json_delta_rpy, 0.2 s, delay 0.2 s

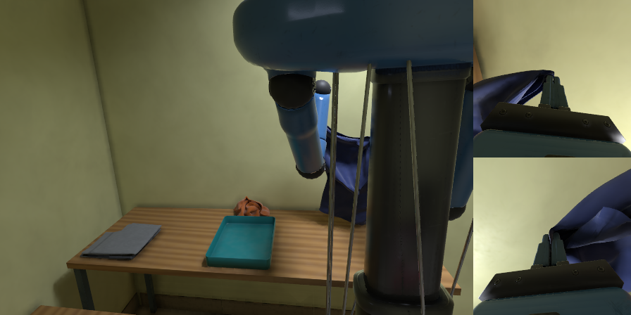R 690 -138 449, 100 0 -9, -8 32 -95, 7. L 714 148 600, 91 15 -39, 41 -14 90, 1. Base. Camera -696 204 746, 95 20 -25, 19 -98 -7

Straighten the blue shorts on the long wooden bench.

{"right": {"position": {"x": -8.3, "y": 15.4, "z": -26.2}, "rotation": {"roll": 5.1, "pitch": 0.0, "yaw": -0.5}, "grip": 0.07}, "left": {"position": {"x": -5.4, "y": -5.7, "z": -1.3}, "rotation": {"roll": 2.5, "pitch": 1.3, "yaw": 1.0}, "grip": 0.00}}
